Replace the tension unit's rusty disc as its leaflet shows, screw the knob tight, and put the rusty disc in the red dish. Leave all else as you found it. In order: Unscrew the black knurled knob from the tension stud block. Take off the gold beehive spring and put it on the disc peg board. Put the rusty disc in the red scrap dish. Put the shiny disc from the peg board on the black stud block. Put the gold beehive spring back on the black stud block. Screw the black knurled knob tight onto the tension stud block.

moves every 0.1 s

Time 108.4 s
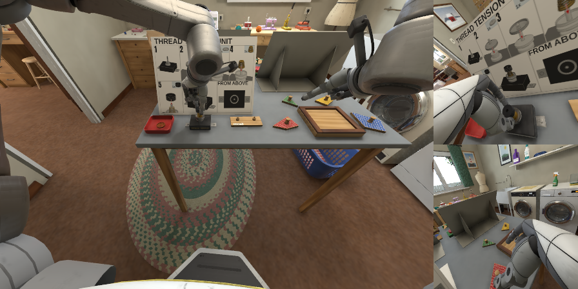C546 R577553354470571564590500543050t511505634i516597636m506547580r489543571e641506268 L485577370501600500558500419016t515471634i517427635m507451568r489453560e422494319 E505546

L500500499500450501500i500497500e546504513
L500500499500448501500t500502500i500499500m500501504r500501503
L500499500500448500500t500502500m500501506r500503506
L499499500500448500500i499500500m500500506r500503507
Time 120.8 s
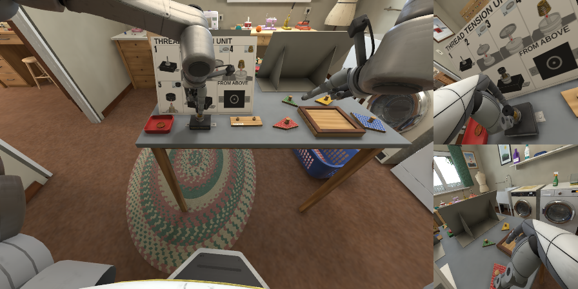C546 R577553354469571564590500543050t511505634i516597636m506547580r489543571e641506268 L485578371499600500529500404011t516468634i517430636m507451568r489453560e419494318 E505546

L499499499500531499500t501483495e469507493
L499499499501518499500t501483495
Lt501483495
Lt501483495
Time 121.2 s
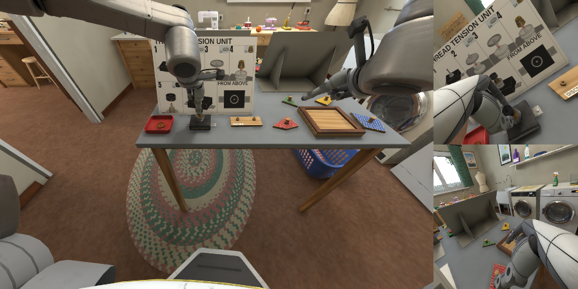C546 R577553354470571564590500543050t511505634i516597636m506547580r489543571e641506268 L485578370500600501507501400011t516468634i517430636m507451568r489453560e411495315 E505546

Lt501483495
Lt501487497i502514496
L499500499500499500500t500496499i500505499
L499500499499497500500t500501500i500499500
L499500499500493500500
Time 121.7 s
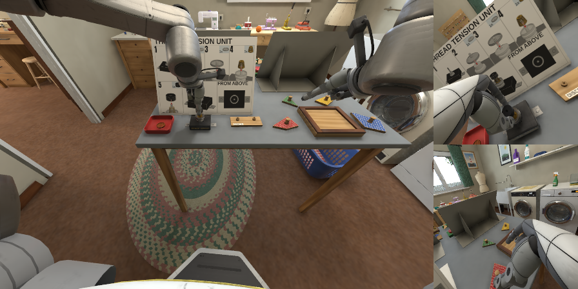C546 R577553354470571564590500543050t511505634i516597636m506547580r489543571e641506268 L485578371500600500511500401013t515470634i517429636m507451568r489453560e411495316 E505546

L499500499500487500500t500501500i500499500
L499499499500475500500
L500499499500463500500t500503500i500497500
L500499499500454500500t499505500i500495500m500501504r500501503e546497512
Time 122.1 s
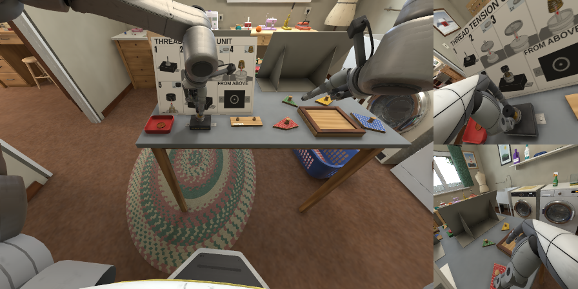C546 R577553354470571564590500543050t511505634i516597636m506547580r489543571e641506268 L485578370501600500552499415017t515472634i517427636m507451568r489453560e421494318 E505546

L500499499500449501500t499505500m500501506r500501506
L500499499500447501500t500502500i500498500m500500506
L500500499500446501500m499500507r500501506
L499500499500446501500m499500506r501501505e535518514
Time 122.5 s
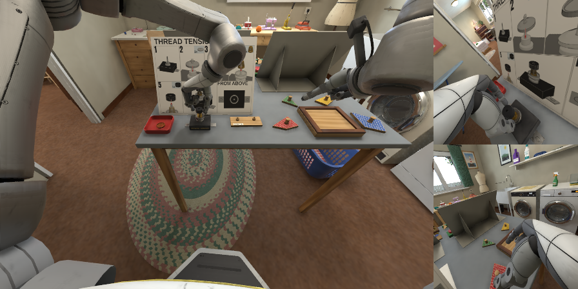C546 R577553354470571564590500543050t511505634i516597636m506547580r489543571e641506268 L485578370500600500598500478021t514475634i517423636m507452576r489455568e438496324 E505546

L499500499500446500500i500501499m500500502r501502504
L500499499500447500500m500500502
L499499499499446500500m500500502r500501501
L499500499499446500500m500500502e505525512
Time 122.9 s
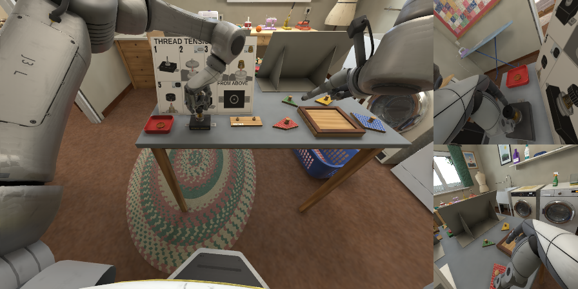C546 R577553354470571564590500543050t511505634i516597636m506547580r489543571e641506268 L485578370500600500583500556020t514475634i517424635m507453579r489457571e446506330 E505546

L499501499500446500500m500500501
L499500499500447499500
L498499500500446499500
L498499500500446499500
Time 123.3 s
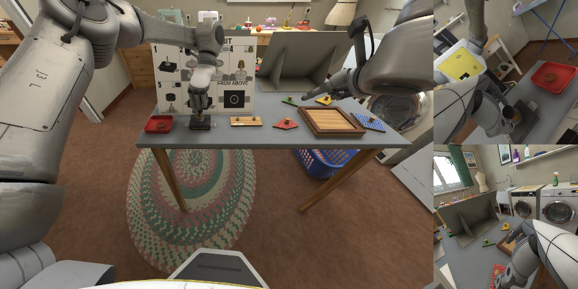C546 R577553354470571564590500543050t511505634i516597636m506547580r489543571e641506268 L485578370499600500517500599020t514475634i517424635m507453580r489457571e441513333 E505546

L498500499500446499500e465504498
L498500499500447498500
L499499499500446498500
L498499499500445498500
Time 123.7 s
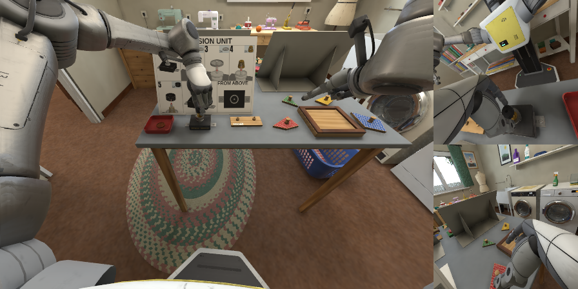C546 R577553354469571564590500543050t511505634i516597636m506547580r489543571e641506268 L485578370498600500441499580020t514475634i517424635m507453580r489457571e424512330 E505546

L498498499501446498500e454485478
L499498499501446498500
L499498499501447498500
R500499499 L499498499501457498500
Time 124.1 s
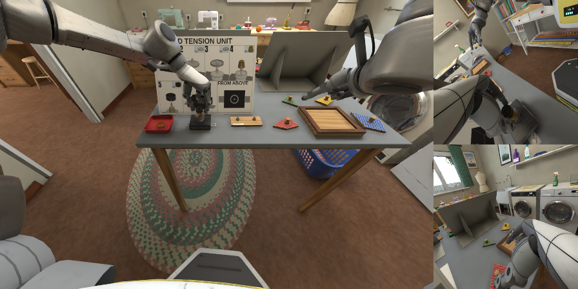C546 R577553354470571564590500543050t511505634i516597636m506547580r489543571e642506268 L485578370499600499401499515020t514475634i517424635m507453580r489457571e406504319 E505546

L499498499501469498500
L500498500501483498500
L500498499501494499500
L499499499
